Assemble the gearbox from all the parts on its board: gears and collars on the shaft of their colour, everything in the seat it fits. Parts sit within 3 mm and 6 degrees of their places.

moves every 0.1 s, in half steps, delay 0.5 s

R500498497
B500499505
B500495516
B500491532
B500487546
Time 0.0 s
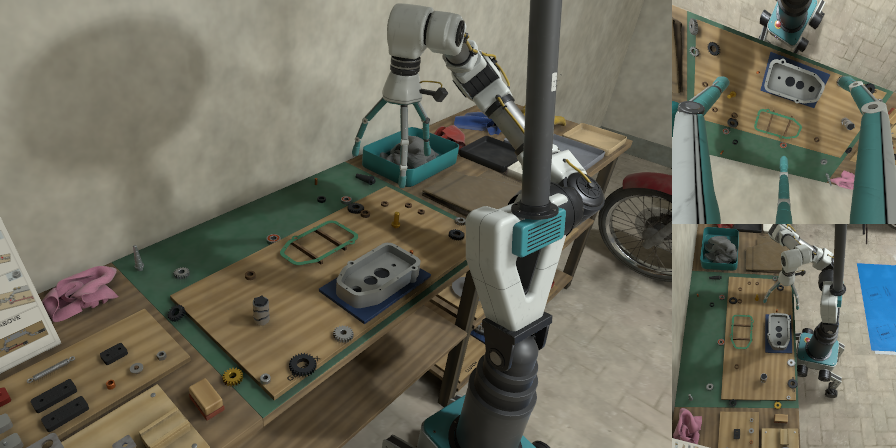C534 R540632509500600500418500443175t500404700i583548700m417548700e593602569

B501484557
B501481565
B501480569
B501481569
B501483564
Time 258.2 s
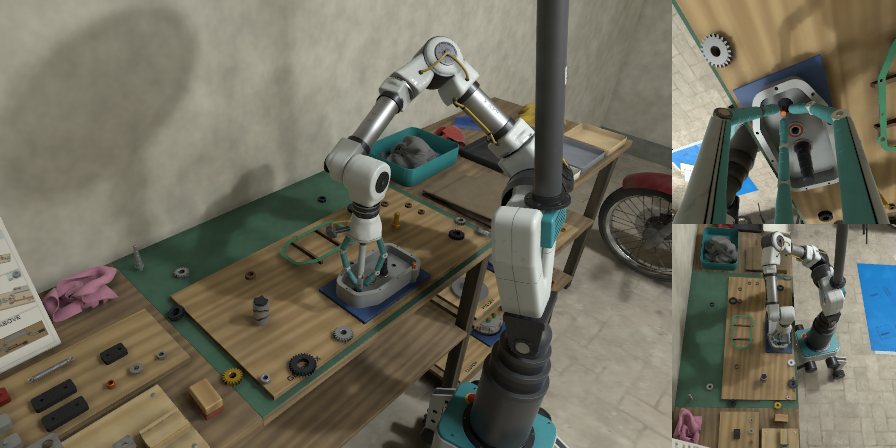C534 R524703486500600500510500600017t500485699i513508700m487508700e565591555

hold
R500498497
hold
R500498497
hold
R500498497
hold
R500498497
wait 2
Rt500504500i496497500m504497500
hold
Rt500504500i496497500m505497500
Rt500504500i495498500m505498500
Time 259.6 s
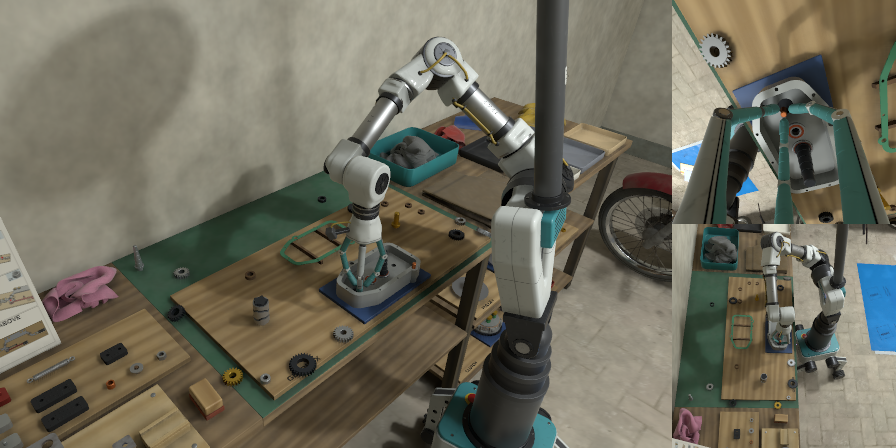C534 R524704486500600500510500600017t500485699i513508700m487508700e564592555

Rt500501500i495498500m501500500
Rt500503499i495497498m505497498
Rt500506497i491495495m510494495
Rt500504498i495497497m507496497
hold
Rt500504499
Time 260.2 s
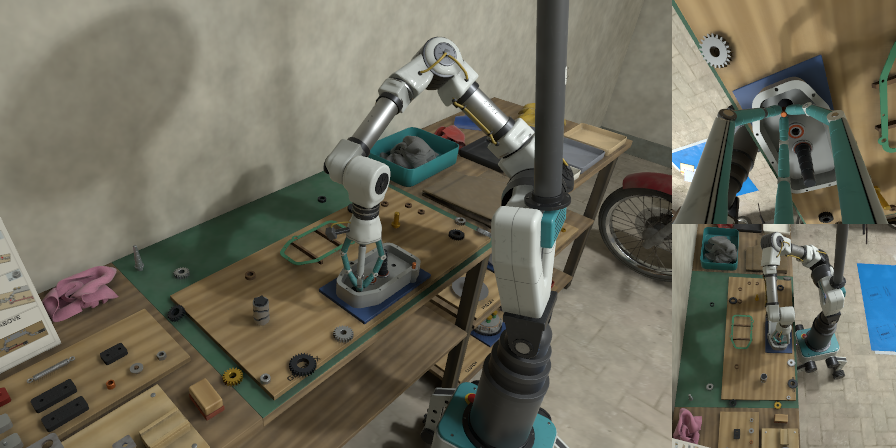C534 R524704486500600500510500600007t500490700i509505700m491505700e564592555

Ri494497498
hold
hold
Rm507496497
Rt500505498
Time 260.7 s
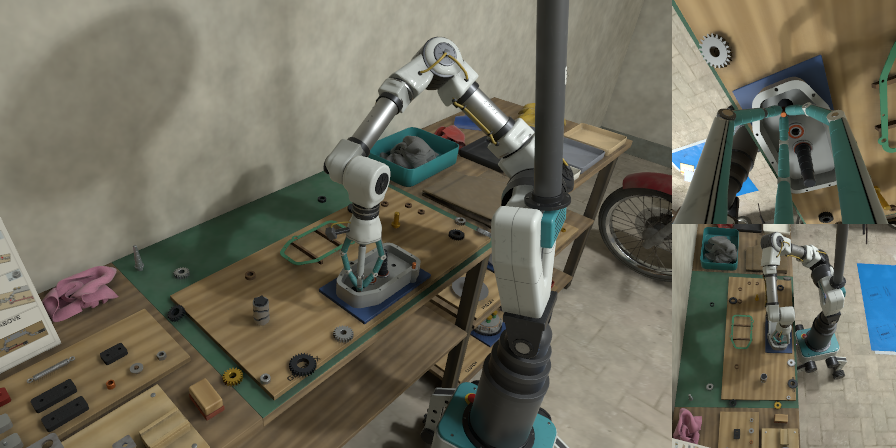C534 R524704486500600500510500600006t500490699i508504699m492505700e564592555

Ri493496497m507495497
hold
hold
hold
hold
R500498497t500506498
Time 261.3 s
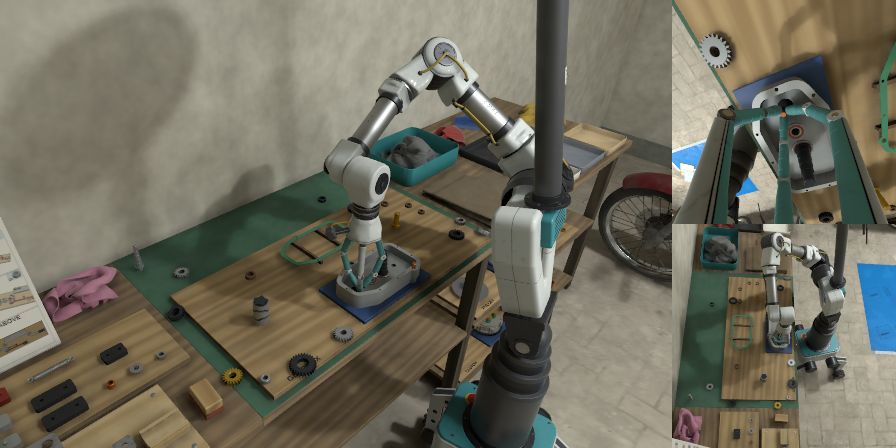C534 R524704486500600500510500600006t500490699i508504699m492505699e564592555

R500496497i492496497m508495496
hold
R500494497
R500492497
R499492499
R499492499
R500494500
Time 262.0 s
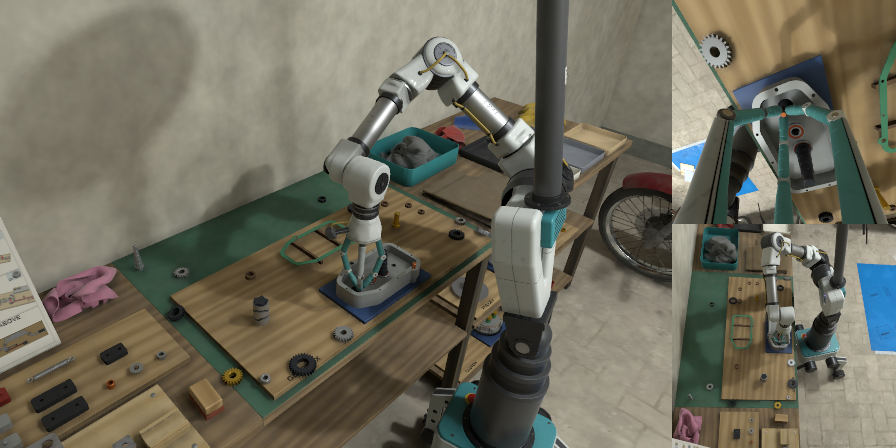C534 R524703486500600500510500600006t500490699i508504699m492504699e564592555

hold
hold
hold
R500494497
R500488497
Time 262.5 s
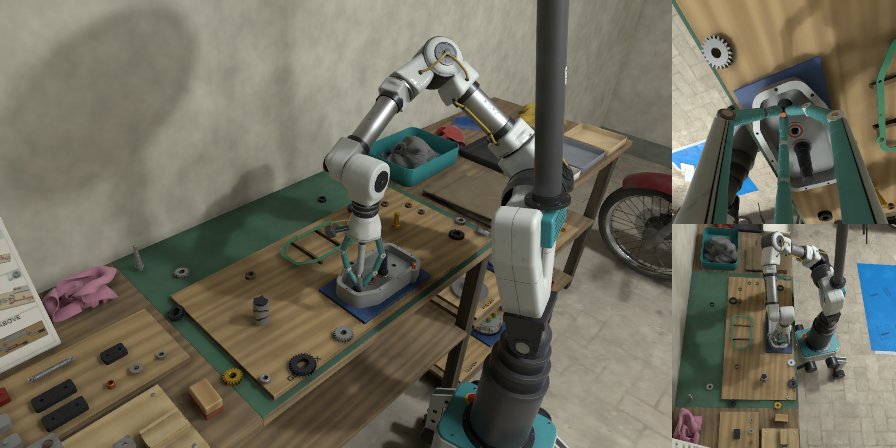C534 R524702486500600500510500600006t500490699i508504699m492504699e565591555

R500478497
R499472499
R499468499
R499466501
R499466504
R499468507
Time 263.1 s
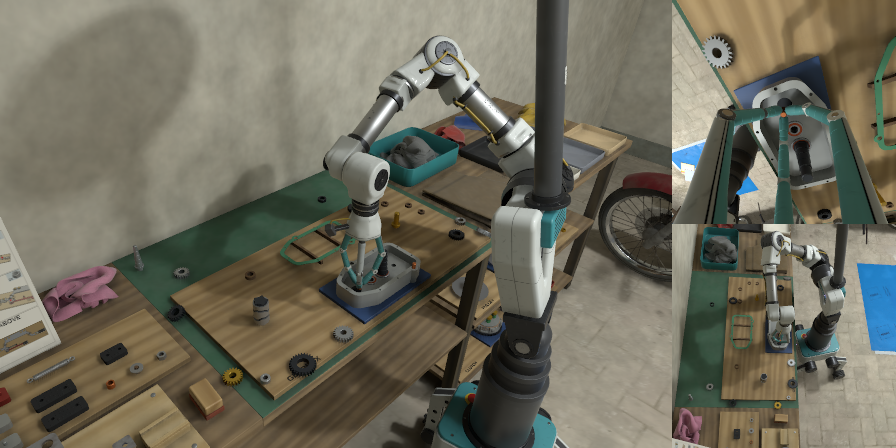C534 R524701486500600500510500600006t500490699i508504699m492504699e565591555

R496478513
R496486518e510498513
R494492525
R494496528503500500500
R493500530
